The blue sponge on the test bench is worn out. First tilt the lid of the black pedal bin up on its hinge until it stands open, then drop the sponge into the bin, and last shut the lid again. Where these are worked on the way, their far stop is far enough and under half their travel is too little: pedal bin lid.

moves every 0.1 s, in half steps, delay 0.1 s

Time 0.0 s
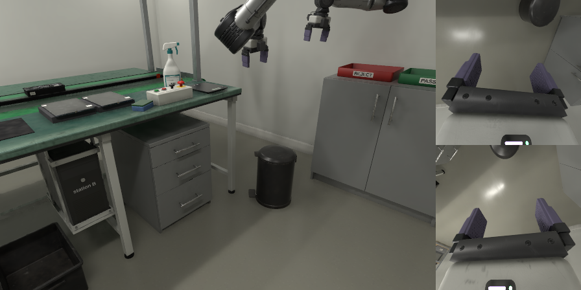C525 R621525617491599504592507538094e707480612 L540545570503599515582489556094e512508486

hold
R500502500 L500502500
R500506500e500506500 L500506500e500506500
R500514500e500514500 L500514500e500514500
R500520500e500522500 L500520500e500522500
R500526500e500528500 L500526500e500528500
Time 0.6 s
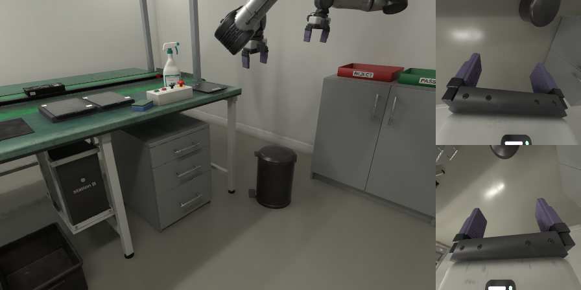C525 R621527617491599504592507538094e707482612 L540547570503599515582489556094e512510486

R500532500e500534500 L500532500e500534500
R500540500e500540500 L500540500e500540500
R500546500e500544500 L500546500e500542500
R500552500e500546498 L500552500e502544500
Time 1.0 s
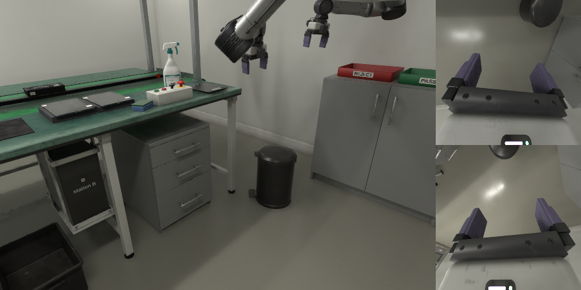C525 R621534617491599504592507538094e707489611 L540554570503599515582489556094e512517486

R500550500e500544498 L500550500e502544500
R500548500e500544500 L500548500e502544500
R500542500e500542500 L500542500e500544500
R500540500e500542500 L500540500e500542500
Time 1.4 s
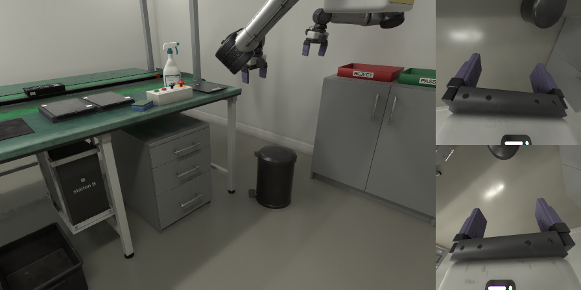C525 R621544617491599504592507538094e707498611 L540564570503599515582489556094e512526486

R500540500e500540500 L500540500e500540500
R500540500e500540500 L500540500e498540500
R500540500e500540500 L500540500e500542500
R500540500e500542500 L500540500e500542500
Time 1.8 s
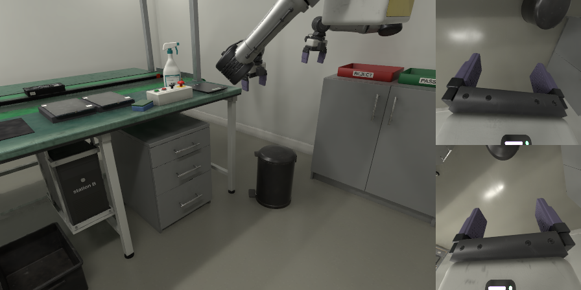C525 R621553617491599504592507538094e707507611 L540573570503599515582489556094e512535486

R500544500e500542500 L500544500e500542500
R500544500e500542500 L500542500e498542500
R500544500e500544500 L500544500e500544500
R500542500e500544500 L500542500e500544500
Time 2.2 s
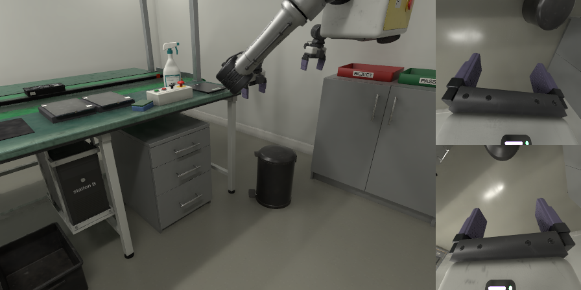C525 R621562617491599504592507538094e707516611 L540582570503599515582489556094e512543486

R500542500e500544500 L500542500e500544500
R500544500e500544500 L500544500e500544500
R500544500e500542500 L500544500e500544500
R500542500e500542500 L500544500e500544500
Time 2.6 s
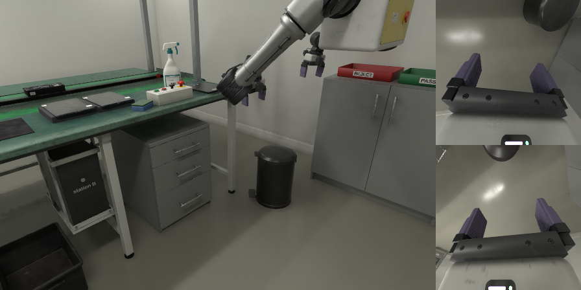C525 R621571617491599504592507538094e707525611 L540591570503599515582489556094e512553486

R500540500e500542500 L500540500e500542500
R500540500e500542500 L500540500e500542500
R500546500e500544500 L500544500e500542500
R500544500e500544500 L500544500e500544500
